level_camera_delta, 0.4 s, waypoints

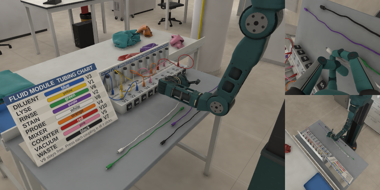R 236 684 1083, 42 77 47, -53 64 -56, 15, tips 0 30 106, 6 4 148, -9 5 150. Base. Camera 1625, 0 54 84, 100 0 0

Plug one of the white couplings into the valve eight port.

R504457533501513527485t500500500i489494493m510494494 B500500500
